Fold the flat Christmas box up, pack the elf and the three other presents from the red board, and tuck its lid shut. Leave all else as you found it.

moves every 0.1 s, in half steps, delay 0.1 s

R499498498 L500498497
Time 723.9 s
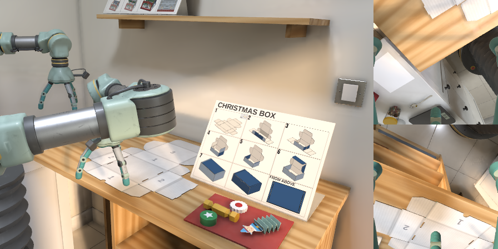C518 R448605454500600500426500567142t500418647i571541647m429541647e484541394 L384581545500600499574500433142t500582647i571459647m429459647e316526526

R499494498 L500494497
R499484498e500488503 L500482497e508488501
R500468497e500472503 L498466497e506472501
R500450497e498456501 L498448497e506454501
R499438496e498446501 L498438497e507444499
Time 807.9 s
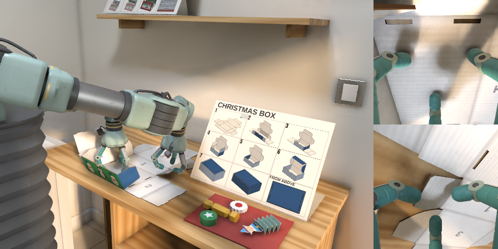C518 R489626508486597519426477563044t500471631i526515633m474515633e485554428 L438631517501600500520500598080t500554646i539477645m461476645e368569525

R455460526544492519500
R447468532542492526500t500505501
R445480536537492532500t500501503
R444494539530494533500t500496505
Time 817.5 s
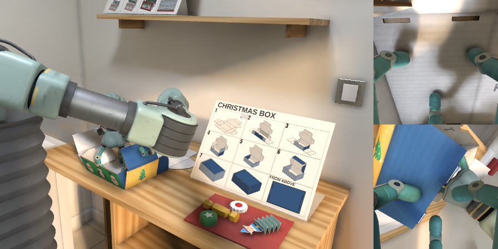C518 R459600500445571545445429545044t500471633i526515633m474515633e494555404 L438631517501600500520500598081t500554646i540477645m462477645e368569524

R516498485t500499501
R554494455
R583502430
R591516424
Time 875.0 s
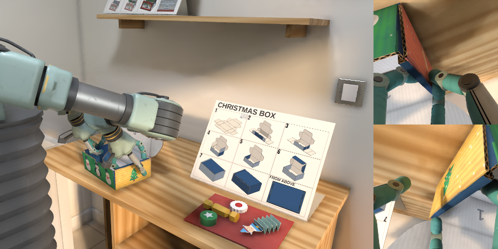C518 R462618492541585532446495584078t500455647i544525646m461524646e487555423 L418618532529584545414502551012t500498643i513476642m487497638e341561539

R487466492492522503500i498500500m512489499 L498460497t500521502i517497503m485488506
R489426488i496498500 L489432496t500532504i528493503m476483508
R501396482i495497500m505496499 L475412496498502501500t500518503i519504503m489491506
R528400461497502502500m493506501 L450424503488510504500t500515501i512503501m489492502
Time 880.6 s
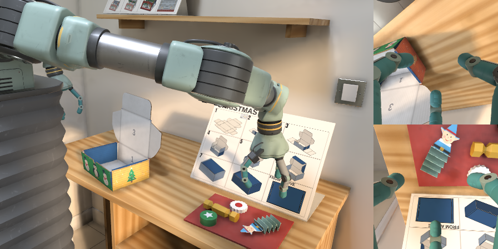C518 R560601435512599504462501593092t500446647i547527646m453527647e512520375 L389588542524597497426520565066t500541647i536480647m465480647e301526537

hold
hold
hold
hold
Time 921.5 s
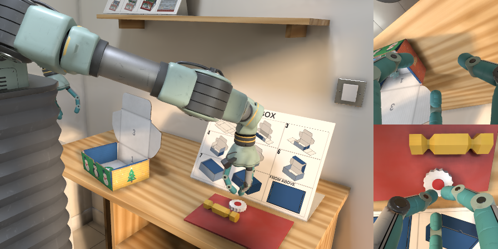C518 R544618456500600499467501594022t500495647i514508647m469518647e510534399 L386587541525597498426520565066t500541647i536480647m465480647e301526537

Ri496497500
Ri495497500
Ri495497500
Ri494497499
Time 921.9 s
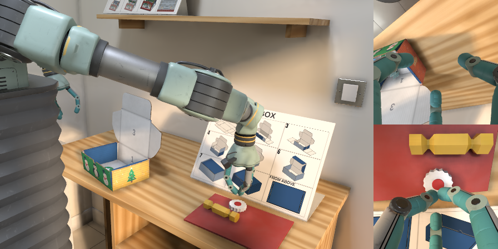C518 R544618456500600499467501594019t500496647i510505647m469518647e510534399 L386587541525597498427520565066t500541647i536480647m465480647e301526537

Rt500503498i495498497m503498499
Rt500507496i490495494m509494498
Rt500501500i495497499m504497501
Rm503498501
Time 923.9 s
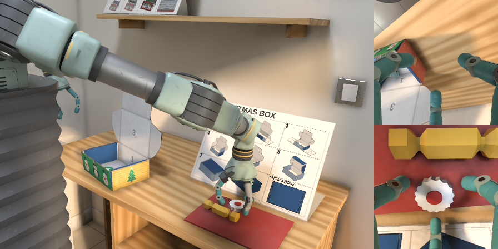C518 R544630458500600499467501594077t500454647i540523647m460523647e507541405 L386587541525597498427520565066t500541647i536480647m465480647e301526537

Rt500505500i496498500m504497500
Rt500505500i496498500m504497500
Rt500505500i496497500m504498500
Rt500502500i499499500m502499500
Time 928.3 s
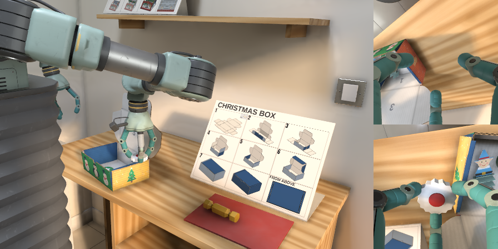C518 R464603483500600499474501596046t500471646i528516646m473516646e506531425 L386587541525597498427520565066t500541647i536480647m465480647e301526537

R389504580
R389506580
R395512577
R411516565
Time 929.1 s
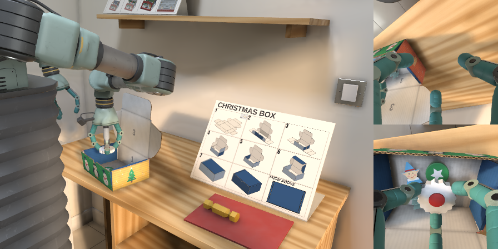C518 R434608506501600499474501596046t500471646i528516646m473516646e482535457 L385587541525597498427520565066t500541647i536480647m465480647e301526537

hold
hold
R498498497
hold
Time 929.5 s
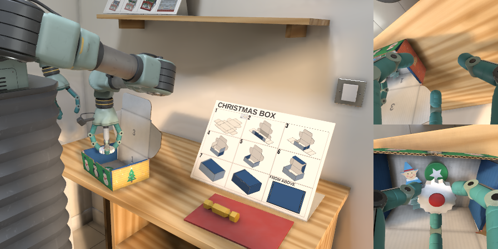C518 R434608506500600499473501596046t500471646i528516646m473516646e482536457 L385587541525597498427520565066t500541647i536480647m465480647e301526537

R499510498
R501534497e489534493
R501558497
R498572497
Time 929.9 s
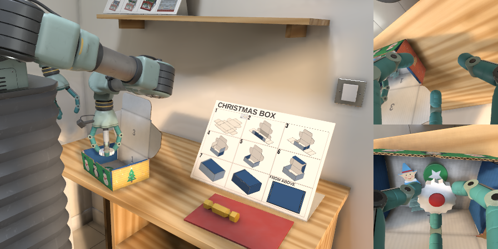C518 R433611506500600499473501596046t500471646i528516646m473516646e481537457 L385587541525597498427520565066t500541647i536480647m465480647e301526537

R499564498
R500548496
R501530497
R500522496i486494495m515494495
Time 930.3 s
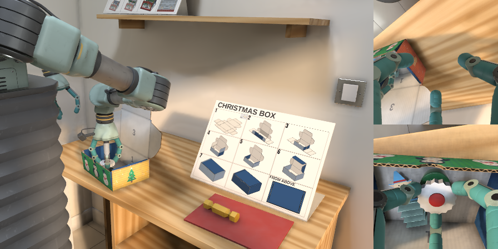C518 R433622506500600499473501596046t500471646i528516646m473516646e478546455 L385587541525597498427520565066t500541647i536480647m465480647e301526537

R499516498
hold
Rt500505499i493497498m507496498
R501498497t500499500i500499500m500499500
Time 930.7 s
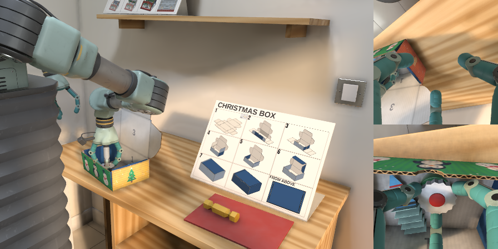C518 R433625506500600499473501596046t500471646i528516646m473517646e477548454 L385587541525597498427520565066t500541647i536480647m465480647e301526537

Rt500498500i501501500m499500500
Rt500497500i502501500m498501500
Rt500497500i503502500m497502500
Rt500492500i506504500m493504500
Rt500492500i505503500m495503500
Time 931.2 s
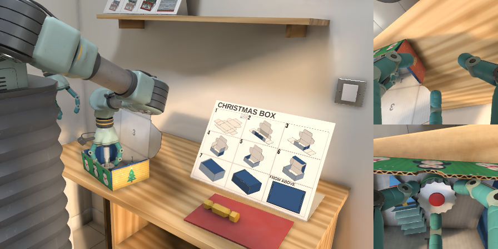C518 R433625506500600499473501596054t500466647i531518646m469518646e477548454 L385587541525597498427520565066t500541647i536480647m465480647e301526537

hold
hold
Rm499500500
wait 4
R502498496
hold
hold
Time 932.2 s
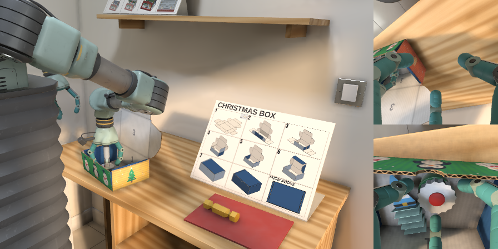C518 R433625506500600499473501596066t500459647i535521646m465520646e477548454 L385587541525597498427520565066t500541647i536480647m465480647e301526537

hold
R500472496
R501450495
R501430497
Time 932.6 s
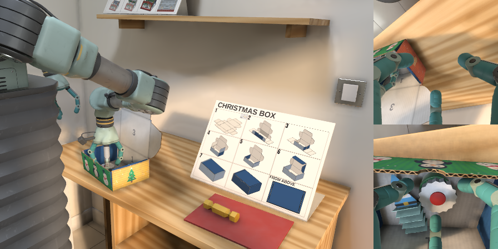C518 R433623506500600499473501596066t500459647i535521646m465520646e477548454 L385587541525597498427520565066t500541647i536480647m465480647e301526537

R504430495500502500500
R515442486500510500500
R533454473500518500500
R557466454500534500500
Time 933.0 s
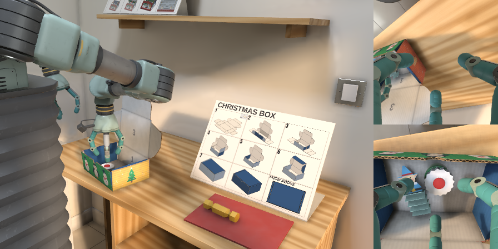C518 R435613505500600500476500597066t500459647i535521646m465520646e481540455 L385587541525597498427520565066t500541647i536480647m465480647e301526537

R580470438500548500500
R601472423500562500500
R614472413500568500500e585472396
R622474408500570500500e581476382
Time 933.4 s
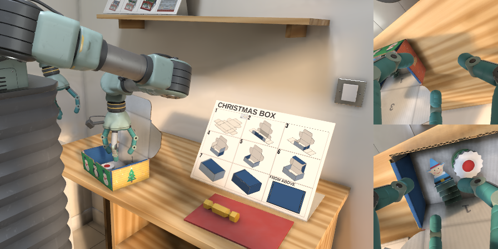C518 R448608495500600500505500600066t500459647i535521646m465520646e493535446 L385587541525597498427520565066t500541647i536480647m465480647e301526537

R625476404500568500500e574474374
R628482407500562500500
R630488410500552500500
R633500418498536501500
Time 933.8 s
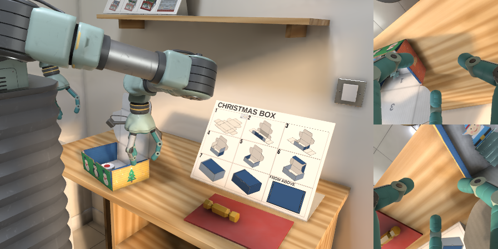C518 R473604477500600500546500589066t500459647i535521646m465520646e508529419 L385587541525597498427520565066t500541647i536480647m465480647e301526537

R634510424498524501500t500499500i501500500m499501500
R637518430500516500500
R639520433500514500500
R639524433499512498500
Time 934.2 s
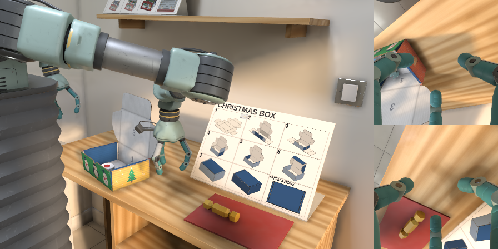C518 R493606466499600500556500583067t500459647i536521646m464521646e512527404 L386587541525597498427520565066t500541647i536480647m465480647e301526537

R639524436499510498500t500499500
R638526434499510498500
R636528435502510499500
R616530445502510499500
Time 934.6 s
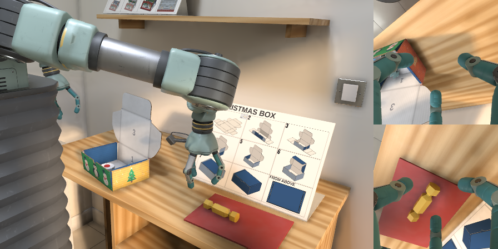C518 R517611455499600499561501579068t500458647i536521646m464521646e513526391 L386587541525597498427520565066t500541647i536480647m465480647e301526537

R590528456
R550518475
R523508488499502498500
hold
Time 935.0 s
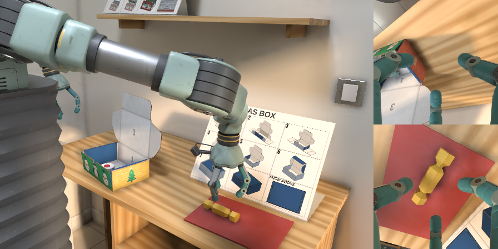C518 R532616448499600500564501577068t500458647i536521646m464521646e512528387 L386587541525597498426520565066t500541647i536480647m465480647e301526537

hold
hold
hold
hold
hold
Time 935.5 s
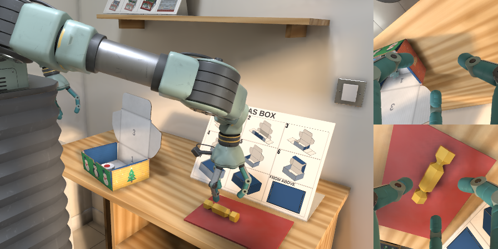C518 R532616449500600499565501576068t500458647i536521646m464521646e512528387 L386587541525597498427520565066t500541647i536480647m465480647e301526537

R496496500
hold
hold
R497498499
hold
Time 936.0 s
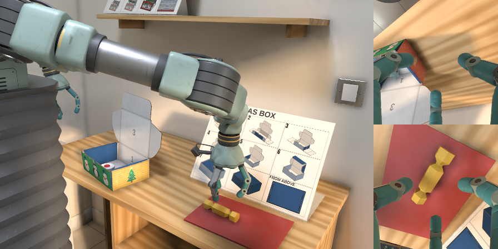C518 R532616449500600499565501576068t500458647i536521646m464521646e512528387 L386587541525597498427520565066t500541647i536480647m465480647e301526537

hold
R498518501t500502500i497499500m503498500
R498538501500498500500t500506499i493496499m507496499
R498556501t500502500i498499500m502499500
R500558500502498499500i501500500m499500500
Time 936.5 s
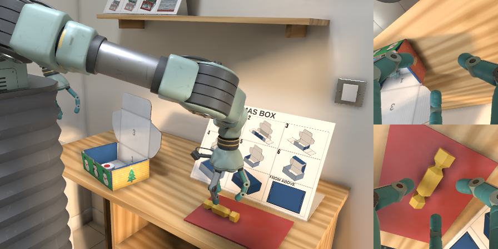C518 R532620449500600499564501577059t500461646i532519646m468519646e512530388 L386587541525597498427520565066t500541647i536480647m465480647e301526537

R497550499502498499500
R499538498t500504500i497498500m503498500
R495522496
Rt500505500m504498500
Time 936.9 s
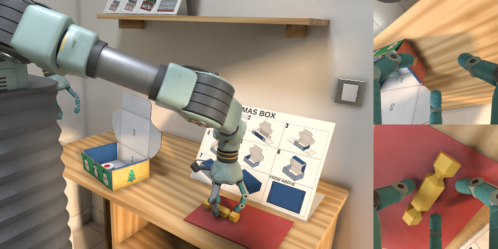C518 R532629449500600500563500577056t500464646i531518646m469518646e510535391 L386587541525597498427520565066t500541647i536480647m465480647e301526537

R495500496t500505500i496498500m504498500
Rt500503500
Rt500502500
Rt500502500i498499500m503499500
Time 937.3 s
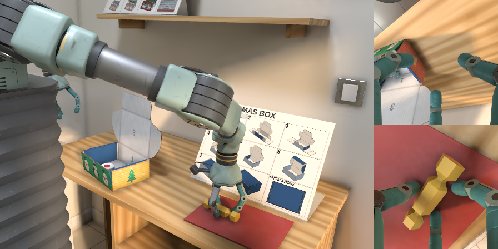C518 R531630449500600500563500577048t500468646i528516646m472516646e510536391 L386587541525597498427520565066t500541647i536480647m465480647e301526537

Rt500506498i494496498m507496498
Rt500505500i497498500m504498500
Ri498499501m503498501
Rt500499500m500500501
Rt500503498i495497498m504497498
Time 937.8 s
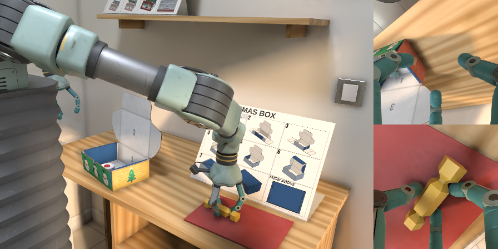C518 R531630449500600500563500577040t500472646i525514646m477514646e510536391 L386587541525597498426520565066t500541647i536480647m465480647e301526537

R497496499t500505498i493496497m506496497
R496486498i495496497
R496470498t500506499i496496499m504497499
R499438498i497495499
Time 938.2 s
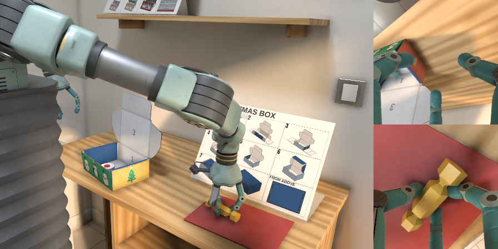C518 R531629449500600500563500577034t500473646i521513645m481512645e510535390 L386587541525597498427520565066t500541647i536480647m465480647e301526537

R499416498i497495499
R499428498t500506498i496495498m502497499
R496460498i496495498
hold
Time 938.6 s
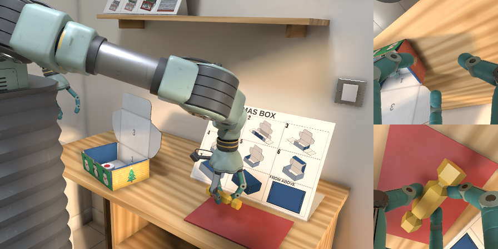C518 R531618449500600500563500577033t500473646i521513645m481512645e512530387 L386587541525597498427520565066t500541647i536480647m465480647e301526537

hold
R498496501t500507498i497494498
R496494500
R484488505500496500500
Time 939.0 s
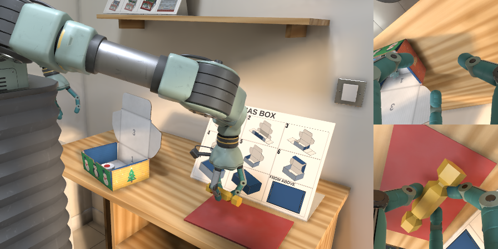C518 R531617449500600500563500577033t500473646i520513645m481512645e512529387 L386587541525597498426520565066t500541647i536480647m465480647e301526537

R468482510500490500500
R444476519500482500500
R421472528500476500500m501497500
R400470539500470500500
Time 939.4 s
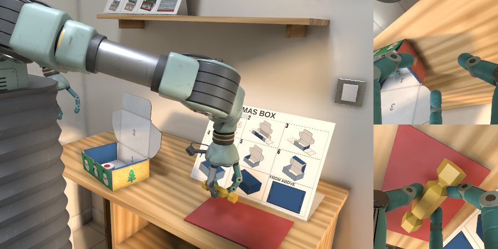C518 R527615450500600500560500580033t500474646i521512645m481512645e512528387 L386587541525597498427520565066t500541647i536480647m465480647e301526537

R388468543500466500500e503494536
R382468548500462500500
R382470545500462500500
R381472546498462501500
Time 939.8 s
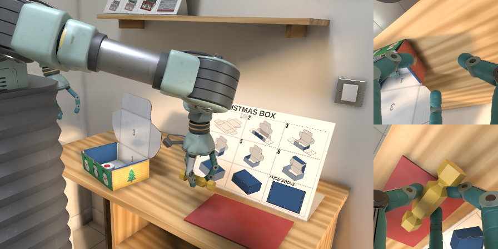C518 R510610458500600500543500590033t500474646i521512645m481512646e513527391 L386587541525597498426520565066t500541647i536480647m465480647e301526537

R381474546498462501500i498493498m500497499
R380474549500462500500
R380474549500462500500
R380476549500462500500t500508497i496495499m502496499
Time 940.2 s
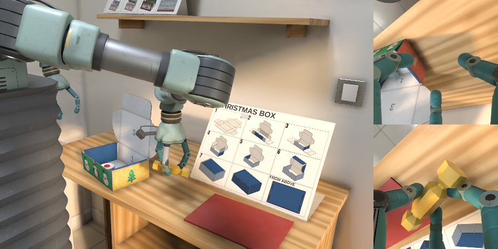C518 R489606466500600500522500598032t500474646i521510645m481512645e512528402 L386587541525597498426520565066t500541647i536480647m465480647e301526537

R381478555499460503500
R384484560499458503500
R389488568501458502500
R398494579500456500500
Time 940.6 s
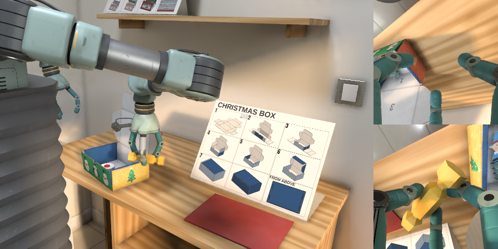C518 R469602475500600499498501600032t500474646i521510646m481512645e508529419 L386587541525597498427520565066t500541647i536480647m465480647e301526537

R406498589500456500500
R413502596500456500500
R420504599500456500500
R423506602503456501500
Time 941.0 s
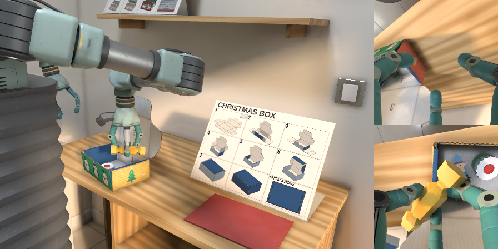C518 R453602490500600499473501596032t500474646i521510646m481512645e499531439 L385587541525597498427520565066t500541647i536480647m465480647e301526537

R426508602503456501500
R427510604503456501500e406528584
R431514602502456499500
R442518586500462500500
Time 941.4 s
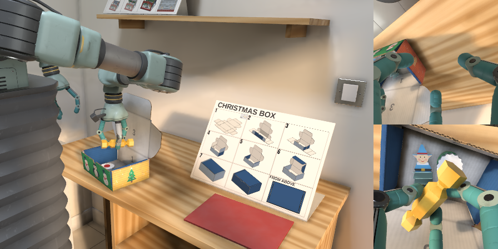C518 R440604509500600499448501586032t500474646i521510646m481512645e484534456 L385587541525597498427520565066t500541647i536480647m465480647e301526537

R456520566502472499500
R475514536503484501500
R488508514t500507498i496496498m501495499
hold
